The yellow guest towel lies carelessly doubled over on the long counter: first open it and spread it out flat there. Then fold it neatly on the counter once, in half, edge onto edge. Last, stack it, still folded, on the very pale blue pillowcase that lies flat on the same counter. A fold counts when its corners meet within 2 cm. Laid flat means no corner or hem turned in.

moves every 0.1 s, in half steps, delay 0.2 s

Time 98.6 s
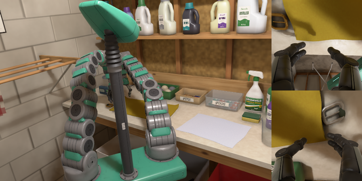C519 R466654682504600497422505562060t500462645i512536646m488542646e485581625 L450647625503600498579496438059t500539646i512462647m488463646e432555570

R530468476503500505500
R522478479501500504500
R513492491
hold
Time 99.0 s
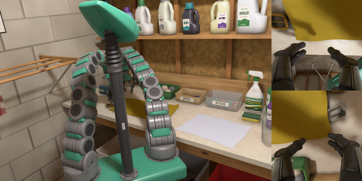C519 R472648677500600499422500562059t500461645i512537646m488539646e490569618 L450647625503600497578496438059t500539646i512462647m488463646e432555570

R500500500500500500500
hold
R500502498 L498502502
R493514497497500496500 L495514517500500498500
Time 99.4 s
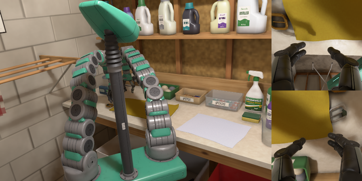C519 R472647677500600500422500562059t500461645i512537646m488538646e490568617 L450647625503600498579496438059t500539646i512462647m488463646e432555570

R487526495494500493500 L493526534497500495500
R482540493494500491500 L490542541494500493500
R485548495494500491500 L491548536494500493500
R491544496495500495500 L494546522
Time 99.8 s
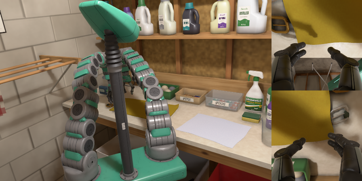C519 R470652676504600497422505562059t500461645i512537646m488538646e486572619 L448652632506600495578492438059t500539646i512462647m488463646e431562577

R498534498497500496500 L498532509500500498500
R498526500 L500524502502500498500
R500524502 L500522500500500498500
R502520502500500500500 L500520498500500498500
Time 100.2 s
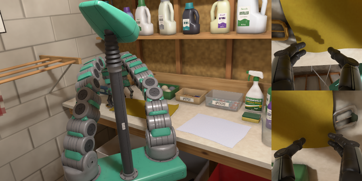C519 R469661675508600494422510562059t500461645i512537646m488538646e484578621 L448660634509599493578489438059t500539646i512462647m488463646e430568581

R505516503498500498500 L498518498
R510508508 L497510496
R517502515 L497502495
R519498514 L498498492
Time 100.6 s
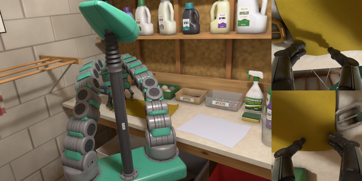C519 R470664676508599493422511562059t500461645i512537646m488538646e484580623 L447663634509599493578488438059t500539646i512463646m488463646e430569582

R516490511 L498490492m500499500
R513474504502500502500 L499474494500500502500
R512460498503500505500 L505458493503500504500
R525452485506500509500 L524450485506500509500
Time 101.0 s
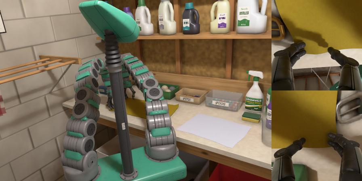C519 R473661678508600494422510562059t500461645i512537646m488538646e487579624 L447661632509599493578489438060t500539646i512462647m488462646e429567580

R542450473510500510500 L542452475509500513500
R559462460508500509500 L564464465509500513500
R573474449506500507500 L579478456508500509500
R583486445 L588490450
